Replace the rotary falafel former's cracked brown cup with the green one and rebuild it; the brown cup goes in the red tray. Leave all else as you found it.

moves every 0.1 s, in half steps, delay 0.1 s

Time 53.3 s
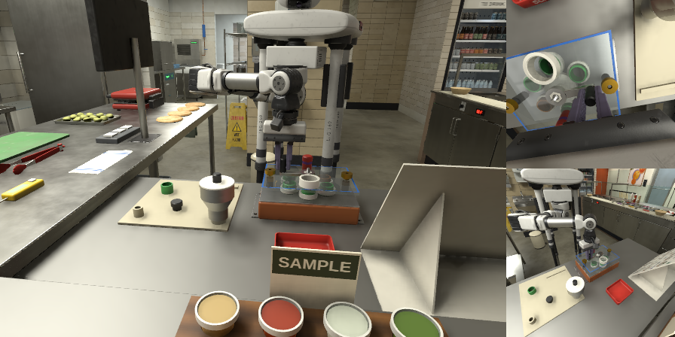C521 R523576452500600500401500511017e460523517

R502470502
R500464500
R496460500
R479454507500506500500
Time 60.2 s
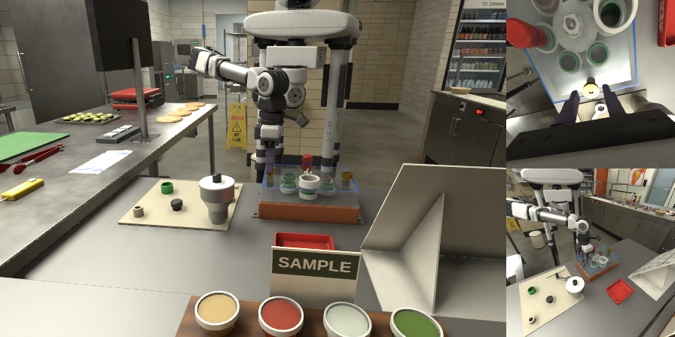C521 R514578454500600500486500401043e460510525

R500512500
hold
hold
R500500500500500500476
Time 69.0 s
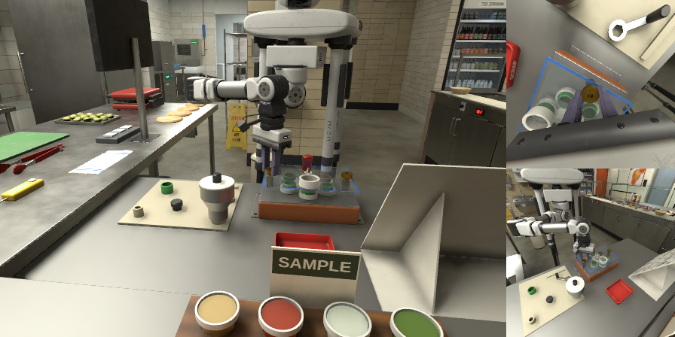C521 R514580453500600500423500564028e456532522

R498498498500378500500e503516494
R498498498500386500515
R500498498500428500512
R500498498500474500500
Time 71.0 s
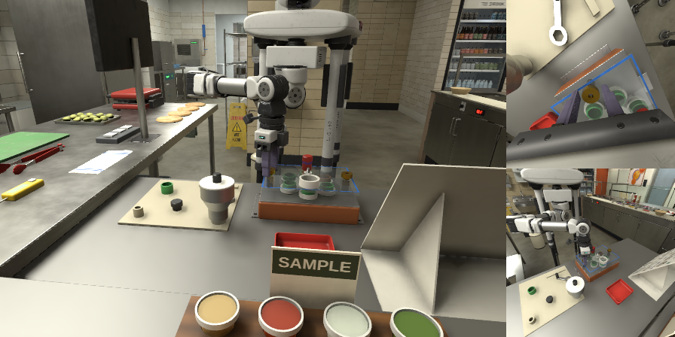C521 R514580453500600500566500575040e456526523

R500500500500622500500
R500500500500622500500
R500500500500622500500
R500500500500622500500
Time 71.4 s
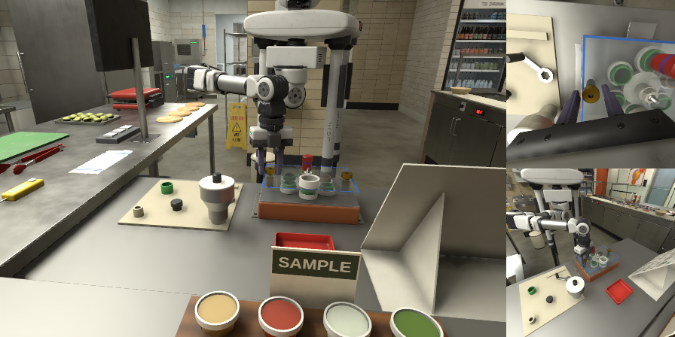C521 R514580453500600500600500495040e457521523

R500500500500622500500
R500500500500622500500e502480504
R500498500500622500500
R500498500500622500500
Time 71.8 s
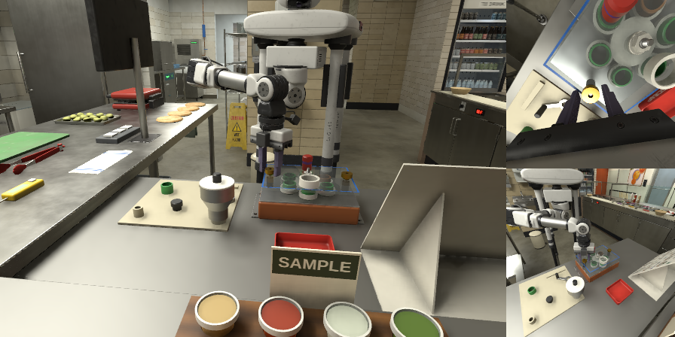C521 R514580453500600500559500419040e458516524

R500500500500622500500
R500500500500614500479
R500500500500572500500
R500500500500526500500
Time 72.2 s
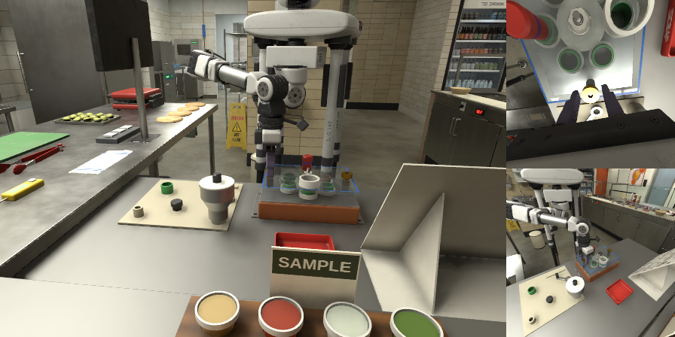C521 R514580453500600500487500401040e459510525

hold
hold
hold
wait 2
R500500500500450500500e494520499
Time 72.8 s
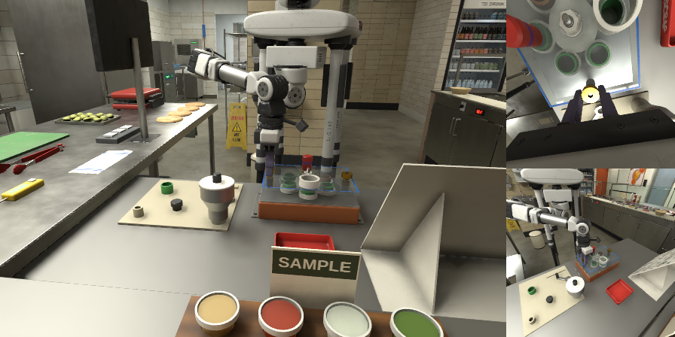C521 R514580453500600500486500401029e459510525

R500500500500400500500
R500500500500380500500
R500500500500380500500
R500500502500378500500
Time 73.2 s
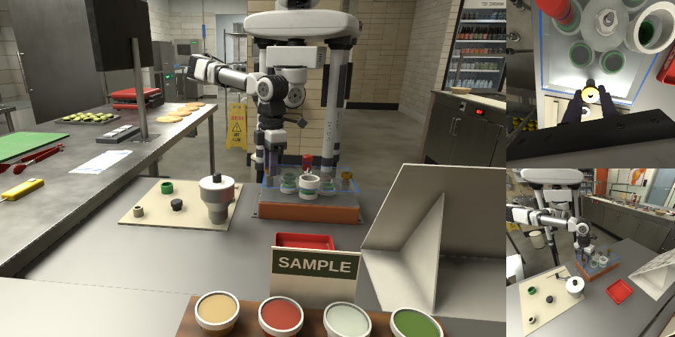C521 R514580453500600500552500414029e458516524

R500500502500378500500
R500498502500378500500
R500498502500378500500e496530496
R500500500500378500500
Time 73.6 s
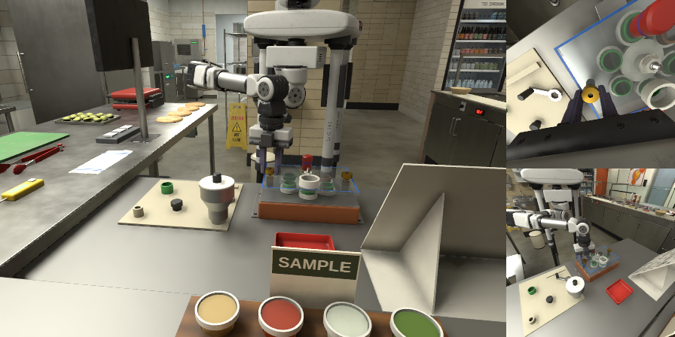C521 R514580453500600500599500487029e457522523

R500500500500378500500
R498500500500378500500
R498500500500378500500
R498500500500378500500
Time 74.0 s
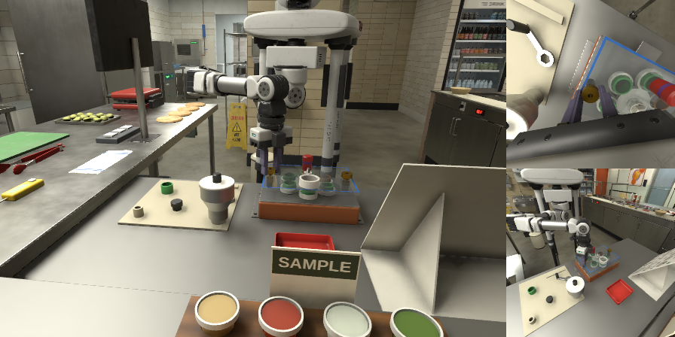C521 R514580453500600500572500569029e456526523

R498500500500378500500
R498500500500378500500
R498500500500378500500
R500500500500378500500
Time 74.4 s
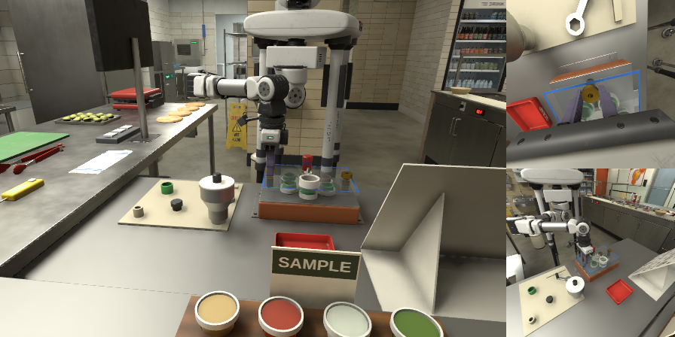C521 R514580453500600500491500600029e456530522

R500500498500378500500e500522496
R500500498500378500500
R500500498500378500500
R500500498500378500500
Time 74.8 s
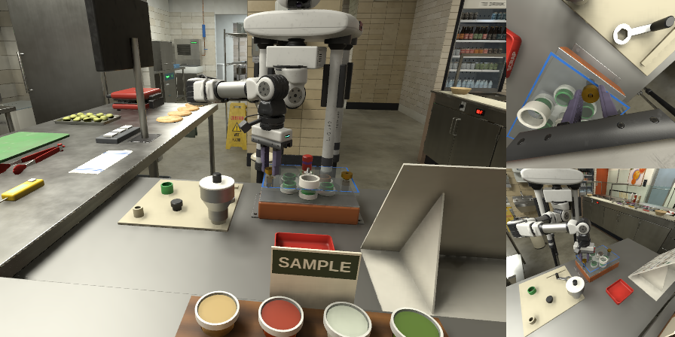C521 R514580453500600500417500555029e456533522

R500500498500386500514
R500500498500428500511
R500500496500472500500
hold
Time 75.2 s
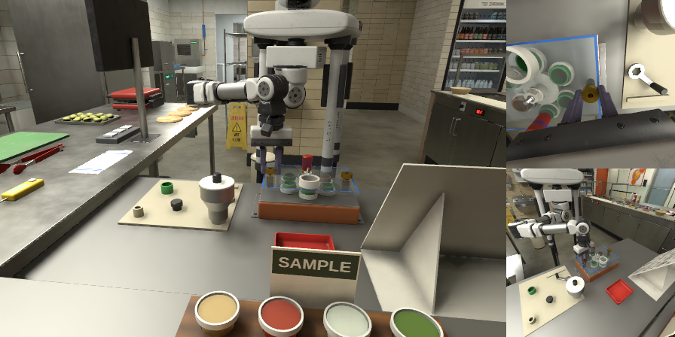C521 R514580453500600500400500493029e456535521

hold
R500500500
R500500502500510500500
R500500500500550500500
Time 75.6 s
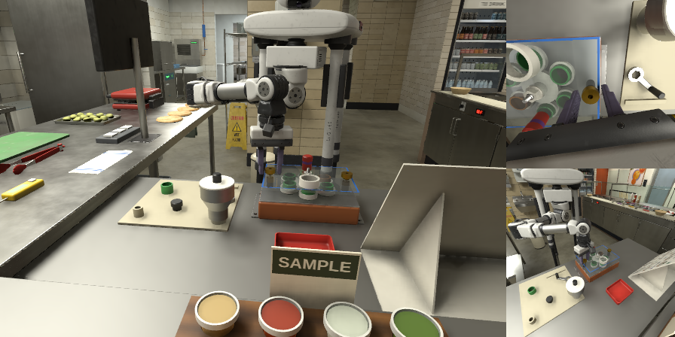C521 R514580453500600500400500493040e456534521

R500500500500594500500
R500500500500618500500e500490502
R500500502500622500500
R500498500500622500500
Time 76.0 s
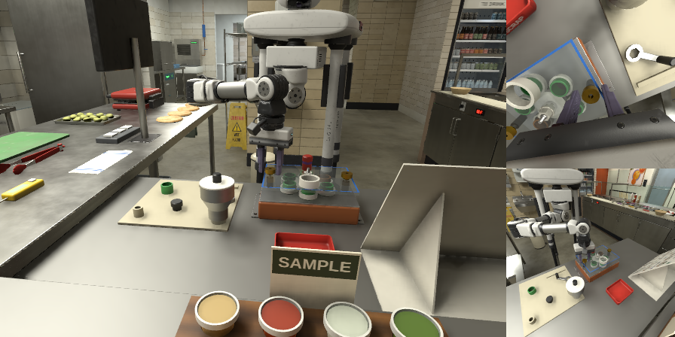C521 R514580453500600500418500558040e456532522

R500498500500622500500e500490500
R500500500500622500500
R500502500500622500500
R500502500500622500500
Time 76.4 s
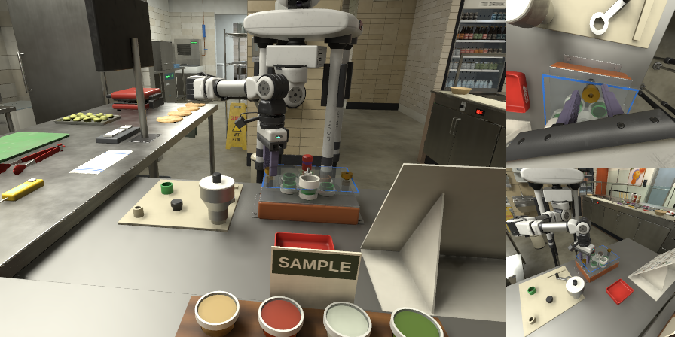C521 R514580453500600500494500600040e456529522

R500500500500622500500
R500500500500622500500
R500500500500622500500
R500498500500622500500
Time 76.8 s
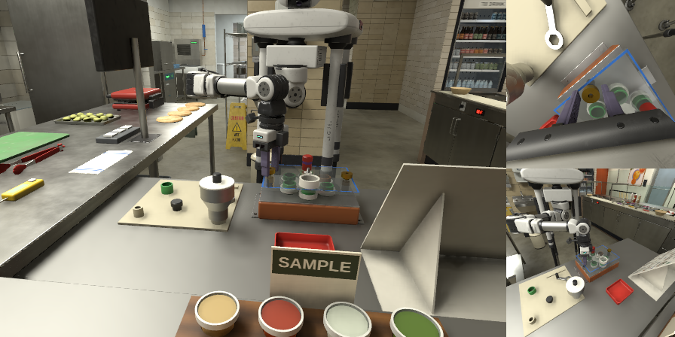C521 R514580453500600500574500567040e456525522

R500500502500622500500
R500500500500622500500
R500500500500622500500
R500500500500622500500e504480504
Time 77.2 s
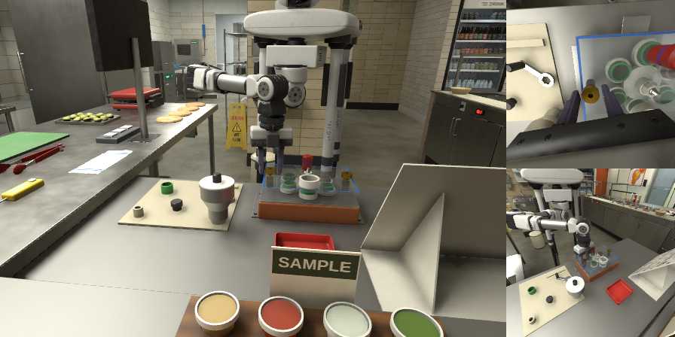C521 R514580453500600500599500484040e457520523

R500500500500622500500
R500500500500622500500
R500500500500622500500
R500500500500622500500e506474501
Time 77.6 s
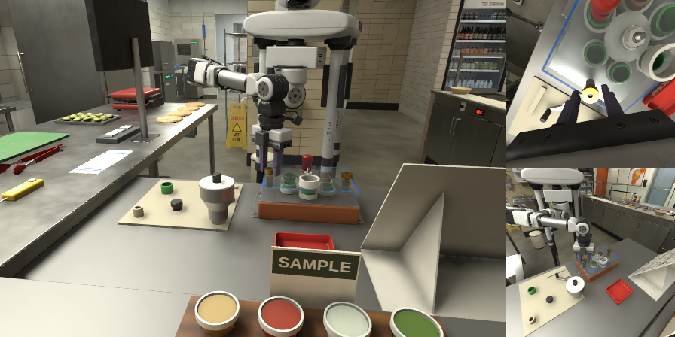C521 R514580453500600500549500413040e458514524

R500500500500612500479
R500500500500572500500
hold
hold
